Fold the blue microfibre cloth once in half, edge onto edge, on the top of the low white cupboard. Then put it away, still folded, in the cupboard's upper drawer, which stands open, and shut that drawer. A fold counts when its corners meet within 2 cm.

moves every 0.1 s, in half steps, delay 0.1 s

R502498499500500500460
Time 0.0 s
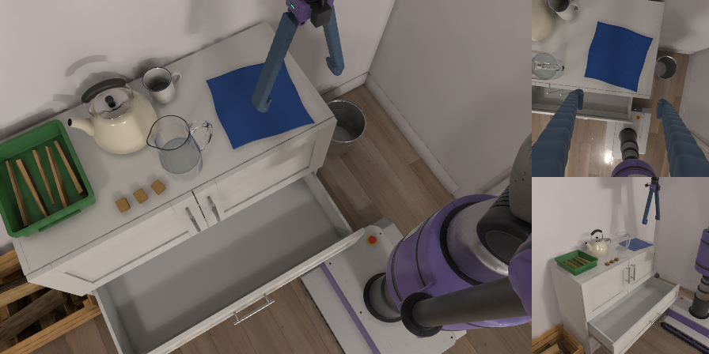C569 R518728399500600500587500550190e579555339

R494500502500500500460
R482506508500502500460
R466514513500504500460
R455520518500504500460
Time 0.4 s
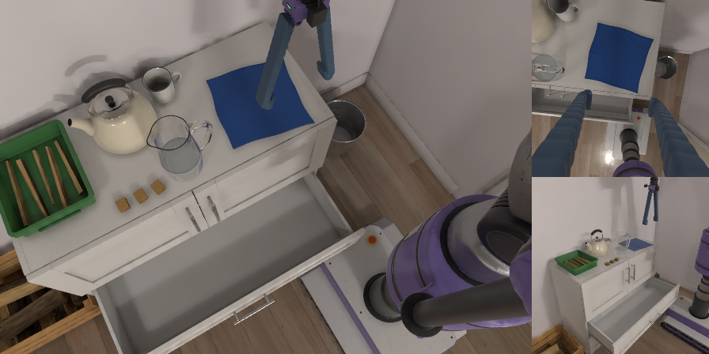C569 R516729400500600500587500549144e577556340

R445524524500504500460
R434528529501506502460
R430536530501506502460
R431542528503506503467
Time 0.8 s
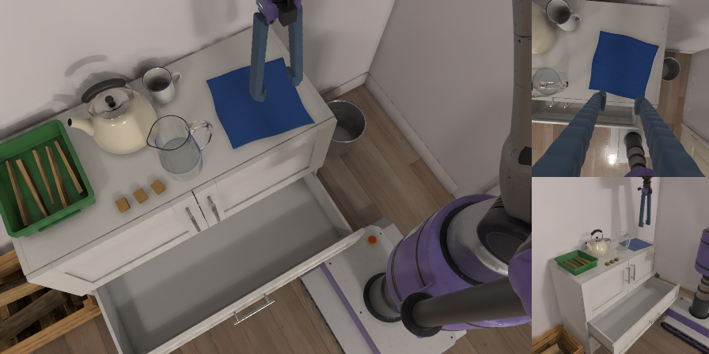C569 R501737407501600499589499545054e563565350

R434546525503508503500
R437550526501508504500
R439554527501506504500
R445558524503506503500
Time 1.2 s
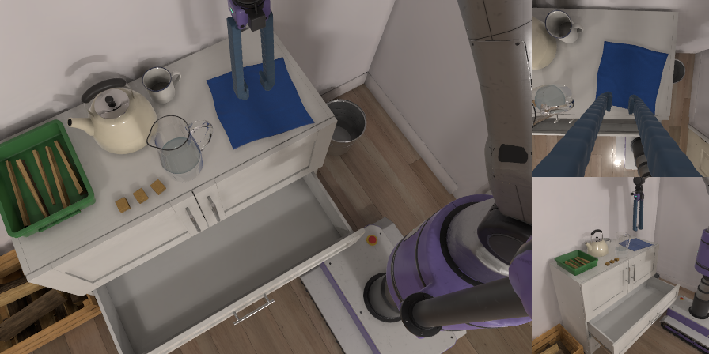C569 R488747412502600499592499540043e553573356

R451560518503508503500
R455562518503508503500
R460566519
R465566515501502504500
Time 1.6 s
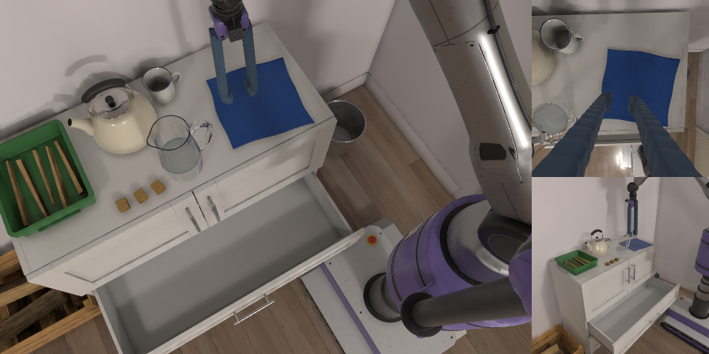C569 R478761417502600499593498535043e541585363

R471560509
R475552508
R480542504
R488532502
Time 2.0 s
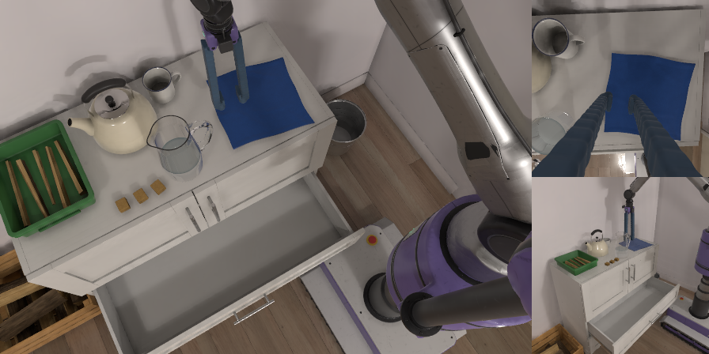C569 R471776419501600499594499535043e532597370

R494516502
R498504501
hold
hold
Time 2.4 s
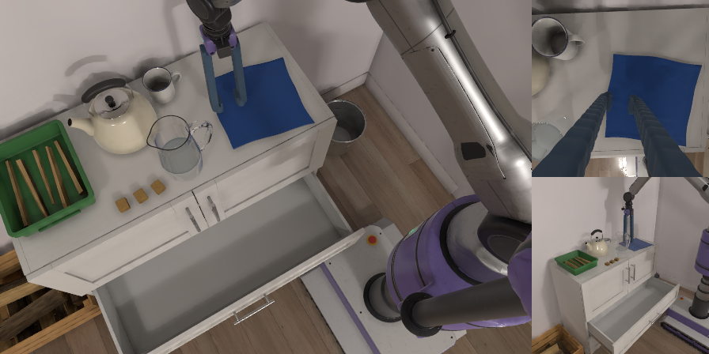C569 R470779420501600500594500535043e531599370

hold
hold
R503496497
R503494497
hold
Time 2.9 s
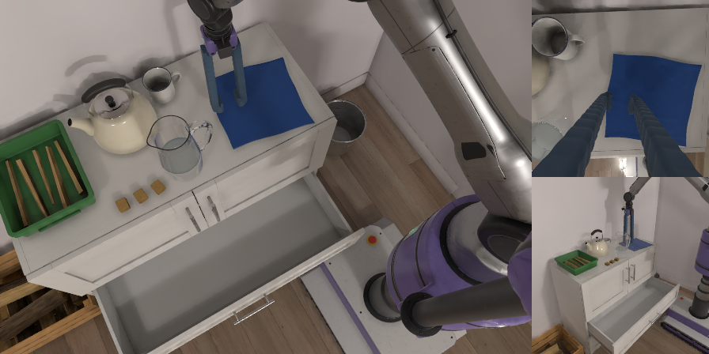C569 R470778420500600500594500535043e531598370

R501494497
hold
hold
R502500499
R504506499
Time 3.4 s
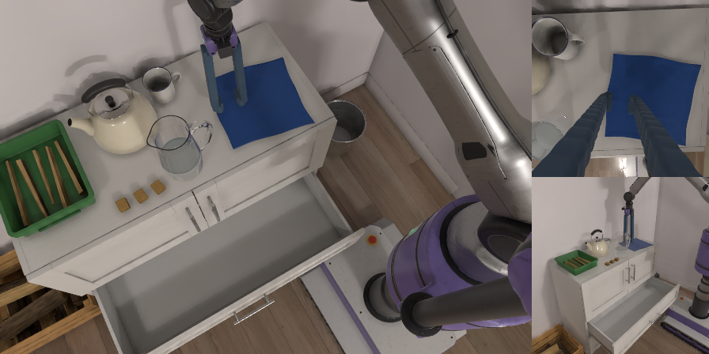C569 R470778419500600500594500535043e531598370

R503514497
R503518495
R503518497
R504518499
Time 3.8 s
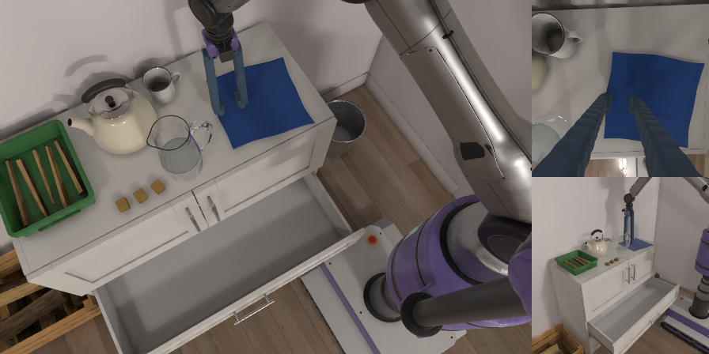C569 R471782419501600500594500535043e530600371

R504516499
R504514499
R504512499
R502508499
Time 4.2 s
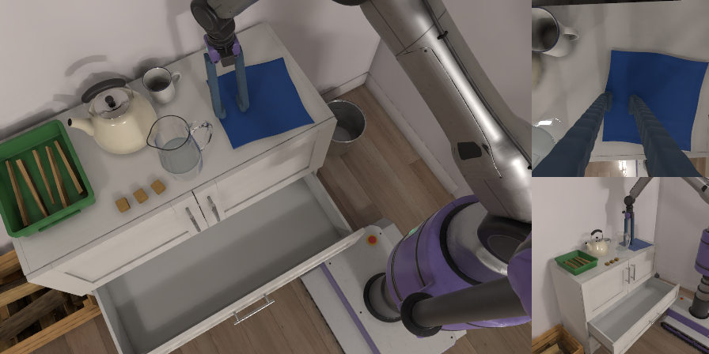C569 R472787419500600500594500535043e529602372

R501502497
hold
hold
hold
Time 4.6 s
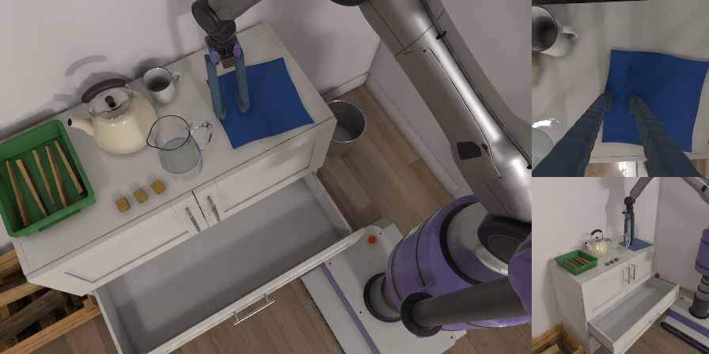C569 R472787419500600500594500535043e529603372

R501500497
R501500497
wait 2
R501498497500500500490
R501498497500500500490
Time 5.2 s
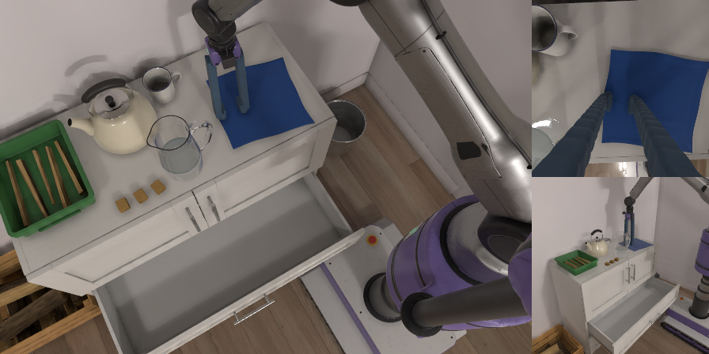C569 R472788419500600500594500535043e529603372

hold
hold
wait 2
R501498497500500500494
hold
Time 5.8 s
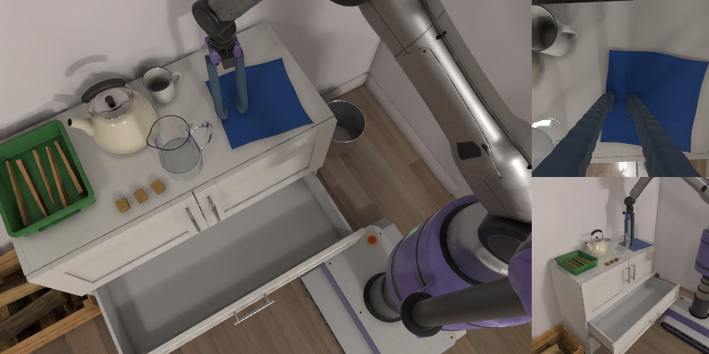C569 R472788419500600500594500535032e529603372

hold
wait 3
R500498500500500500493
hold
hold
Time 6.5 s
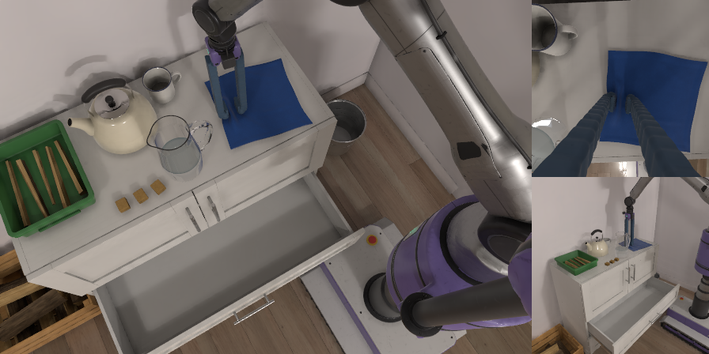C569 R472788419500600500594500535021e529603372

hold
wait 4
R501498497500502500493
hold
hold
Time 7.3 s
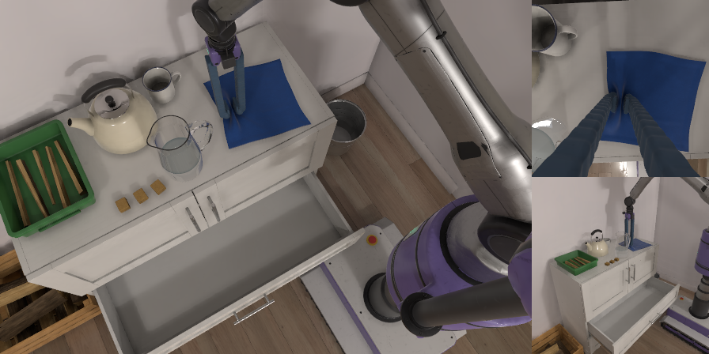C569 R472788419500600500594500534014e529603372

hold
hold
hold
R502498499500498500494
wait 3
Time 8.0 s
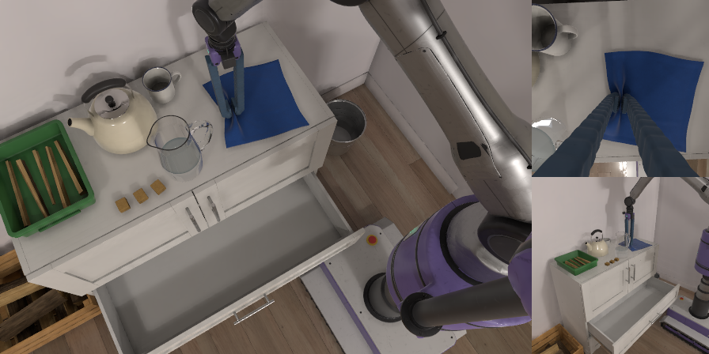C569 R472788419500600500594500535007e529603373

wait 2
R500498500502500499495
hold
R501498497
hold
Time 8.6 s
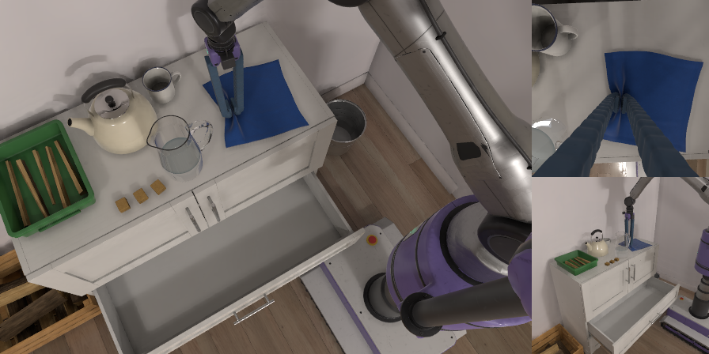C569 R472788419500600500594499535004e528603372

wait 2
R501494497499500503500
R501490497
R504482499497500505500
R504476501498500507500
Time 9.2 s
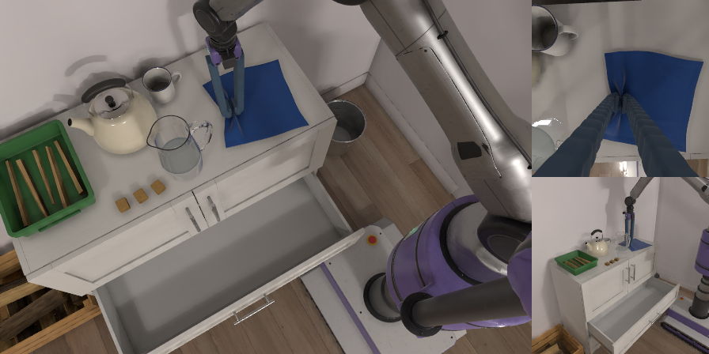C569 R472787419499600500594501535004e530601372

R507472502498500507500
R509468503496500508500
R511466503495500510500
R512464505495500512500
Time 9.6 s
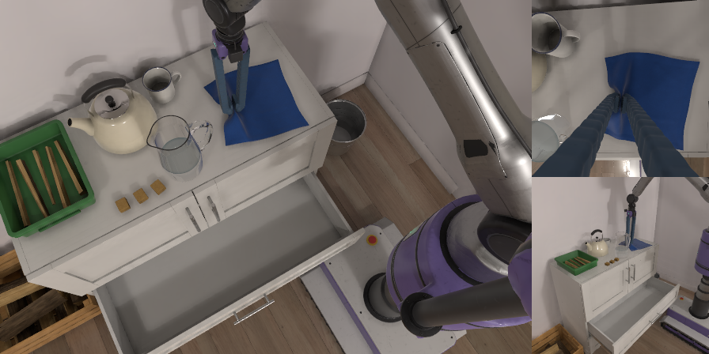C569 R473782419494600498594506535004e534597373

R514464504493500513500
R516466503492500515500
R521468508493500517500
R523470507493500517500
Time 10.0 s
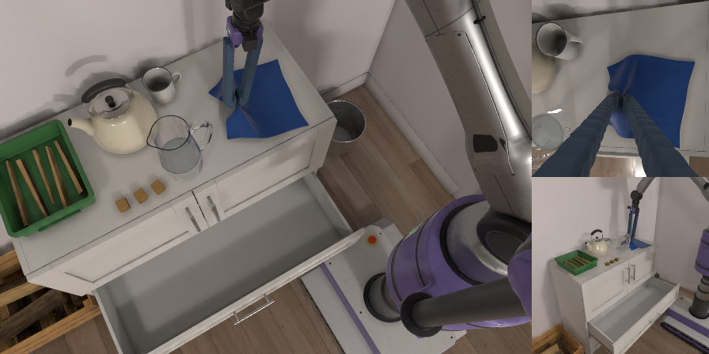C569 R476776420485599495593516534004e543591374

R521472508493500517500
R521478508493500517500
R523480507491500518500
R523480505491500518500
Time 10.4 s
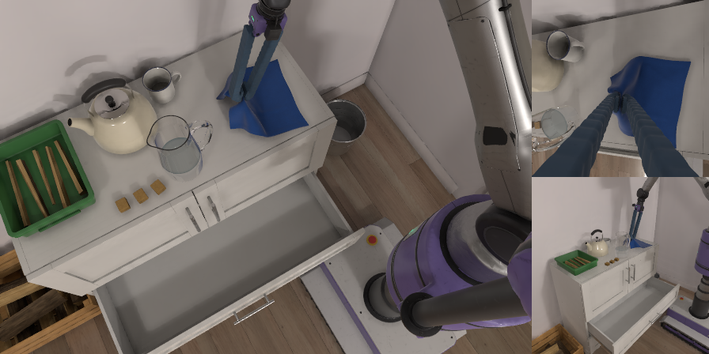C569 R481770423471595489589531533004e556586380

R523482505493500517500
R522484504495500516500
R521486502495500516500
R520488504494500514500
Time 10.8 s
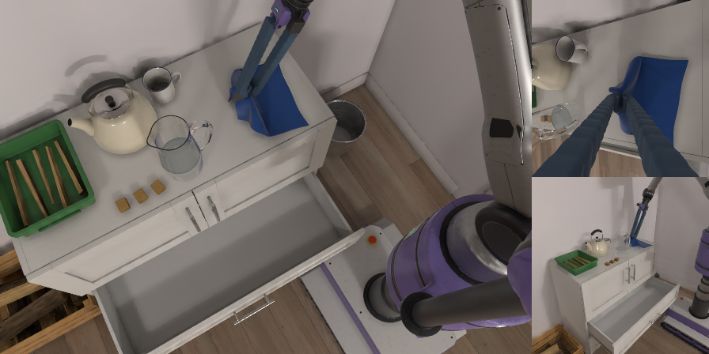C569 R485768424461591485585542531004e563585384

R519492507493498513500
R516494505495498510500
R512494505496500508500
R509494503499500504500
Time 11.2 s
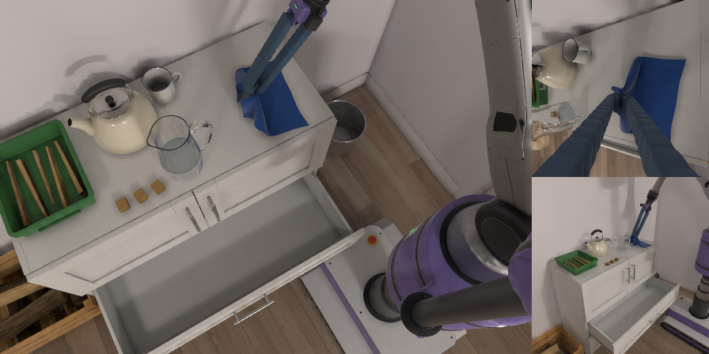C569 R489766425452586481580552530004e570587390

R507494502501500502500
hold
hold
hold
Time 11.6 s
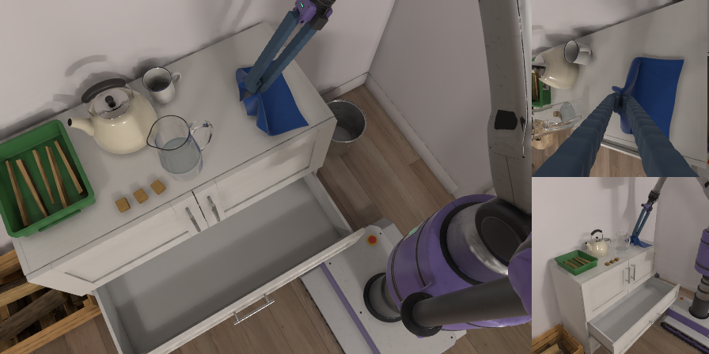C569 R490766426450585481580553529004e571587391

hold
hold
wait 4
R499496498501500502500
hold
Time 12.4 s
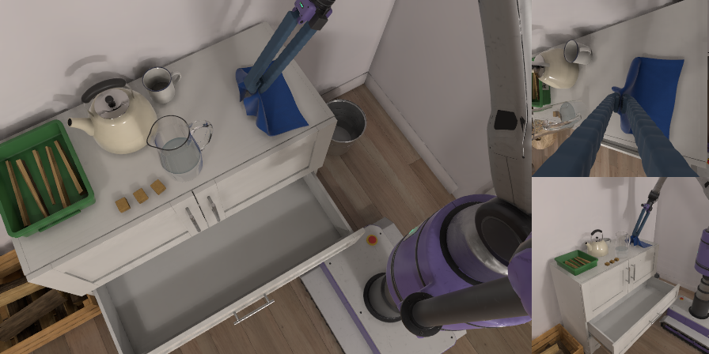C569 R490766426450585482580553529004e571587391

hold
hold
hold
hold
hold
hold
hold
R502496499
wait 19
R504496499499500503500
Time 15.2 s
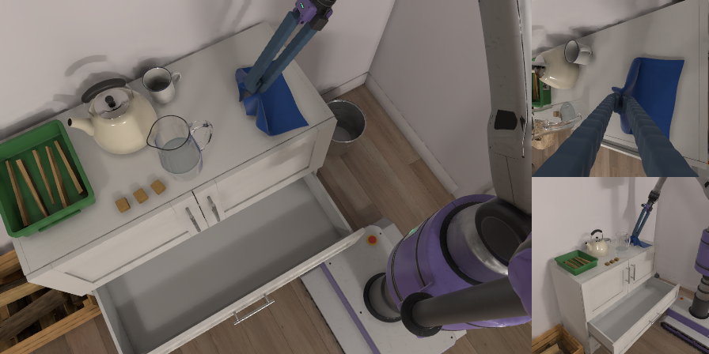C569 R490766426450585482579553529004e571587391

R508496500499500504500
R513498502498500507500
R518500503495500510500
R521504506493500513500
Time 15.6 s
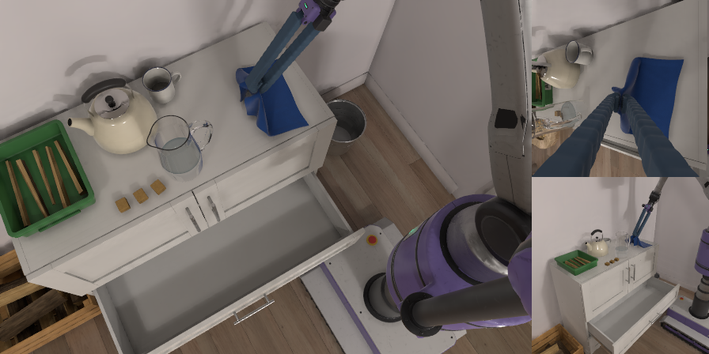C569 R492766426447583481577556529004e574589394

R524504509494500514500
R524504511495500516500
R526506509495500516500
R526510509495500516500
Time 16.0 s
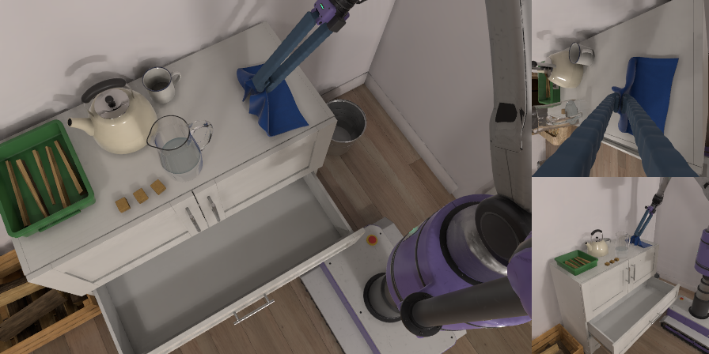C569 R497768428439576477571565526004e581595403

R526514509493500517500
R526516509493500519500
R525518507495500516500
R525520505495502516500
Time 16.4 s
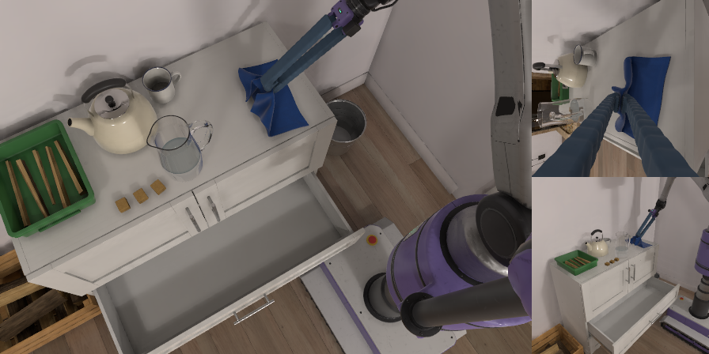C569 R503773431430566474562575523004e589606414

R522518504495502516500
R519522507495500516500
R516522505494500514500
R514520504495500512500
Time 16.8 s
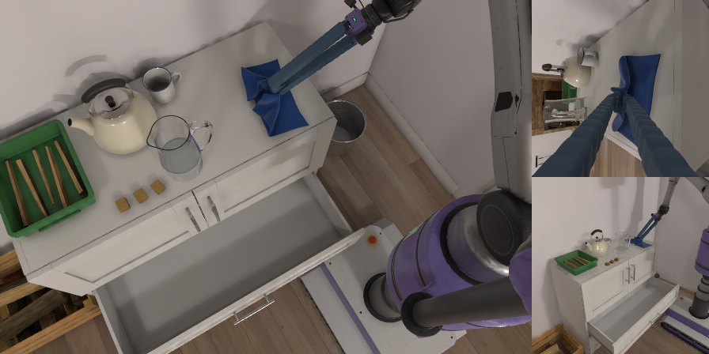C569 R507777432424558472554582520004e595615421

R512514505497502511500
R506510500499502509500
R504506499
R503502497499500503500
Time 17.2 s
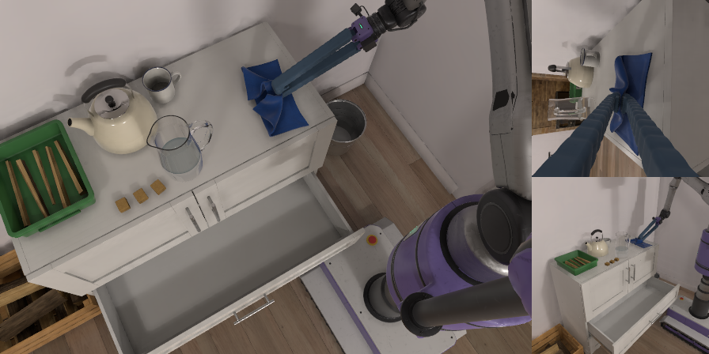C569 R509781433419551471548586517003e600625427

hold
hold
hold
hold
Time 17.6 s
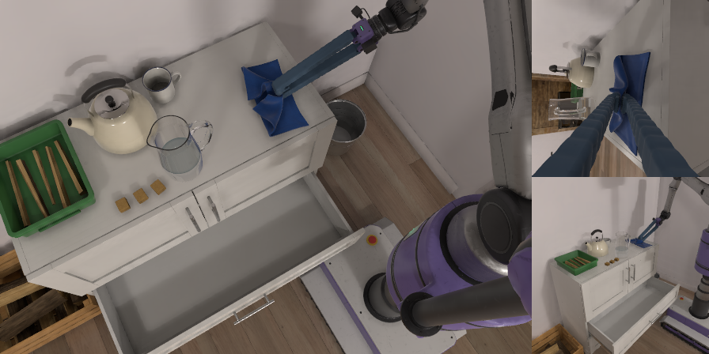C569 R509782433418550470547587517003e600627428

hold
hold
hold
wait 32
R504488499
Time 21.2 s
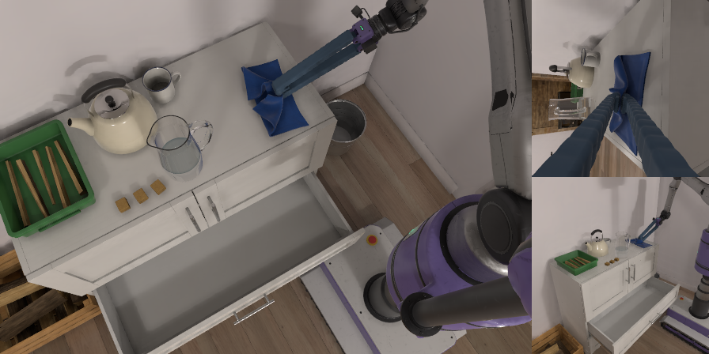C569 R509782433418550470547587517003e600627428

R506480500499498503500
hold
R502494499
hold
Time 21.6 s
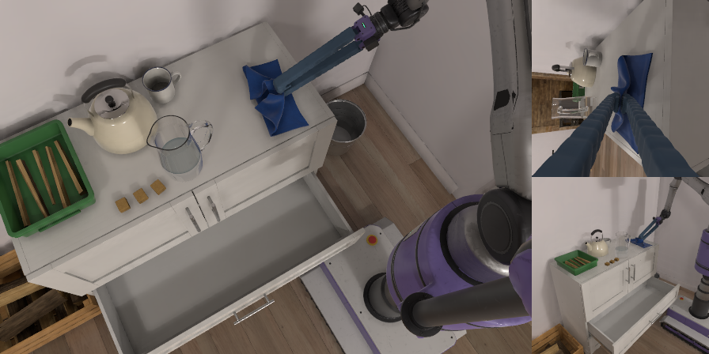C569 R510780433418549469546587517003e601626428

R501494497501502502500
hold
hold
hold
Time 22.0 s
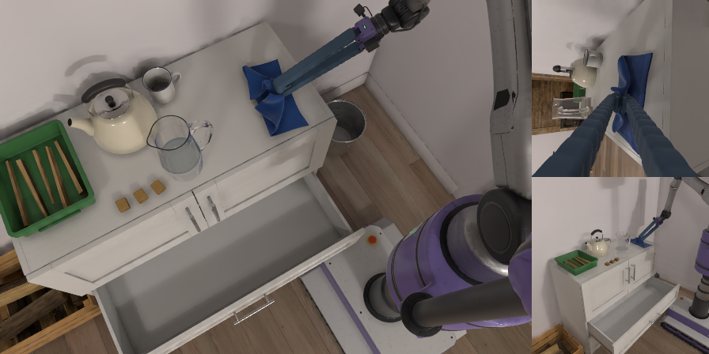C569 R510780433418548470545588517003e601626428

hold
R502494499500500500530
R504494501
R512492505
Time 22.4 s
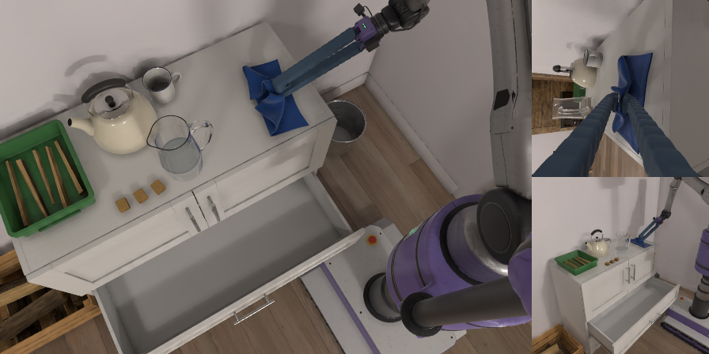C569 R510779433418548470546587517033e602626428

R521490506
R532484509501500497500
R539480511
R543474511502498493500
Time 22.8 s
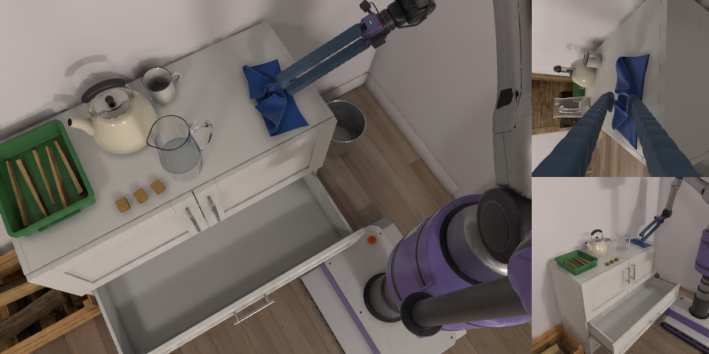C569 R515777435418549470546587517034e605624427

R545470515503498491500
R542466514505500488500
R535466512505500488500
R521478506
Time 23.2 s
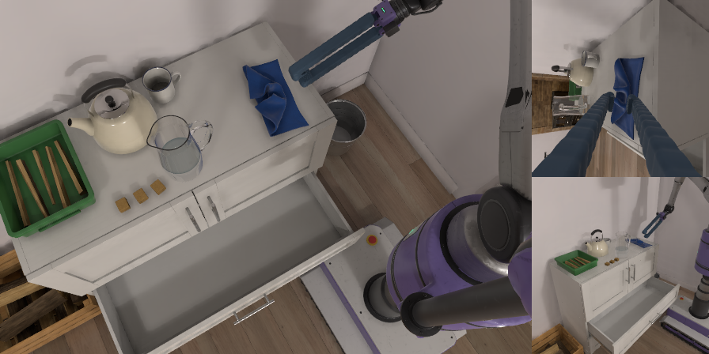C569 R525770439422556472553583519034e610613422

R506490500
hold
hold
hold
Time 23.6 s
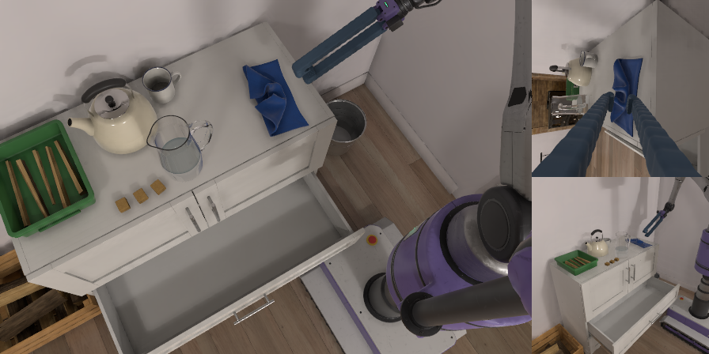C569 R526770439423557472554582520034e610612421

hold
R493494498501500496526
R484492497503500491500
R475488493506500486500
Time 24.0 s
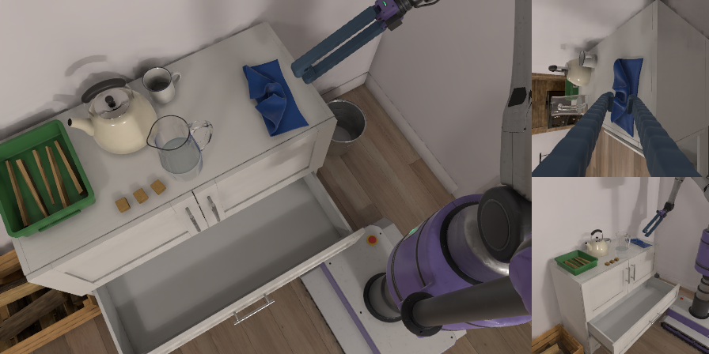C569 R525769439424559472555581520045e609611420

R468488491507500481500
R460486494509498476500
R452486494512498471500
R450486495511500469500
